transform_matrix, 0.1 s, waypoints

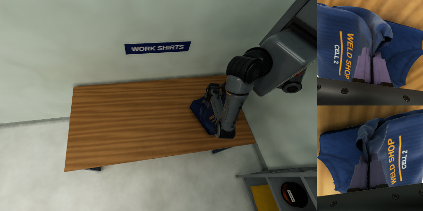R 102 -96 198, -24 0 -97, -97 0 24, 7. L 100 92 198, -24 0 -97, 97 0 -24, 8. Base. Camera -101 795 1271, 34 -29 -89, -53 -85 8
right matrix: -0.005 -0.970 -0.241 0.102 -1.000 0.004 0.001 -0.096 0.000 0.241 -0.971 0.198; gripper: 0.007
left matrix: 0.001 0.970 -0.241 0.100 1.000 0.000 0.003 0.092 0.003 -0.241 -0.970 0.198; gripper: 0.008
base: 0.000 0.000 0.000

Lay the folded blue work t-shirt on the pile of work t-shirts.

right matrix: -0.005 -0.970 -0.245 0.112 -1.000 0.004 0.002 -0.096 -0.001 0.245 -0.970 0.188; gripper: 0.008
left matrix: 0.001 0.970 -0.245 0.110 1.000 0.000 0.004 0.091 0.003 -0.245 -0.970 0.188
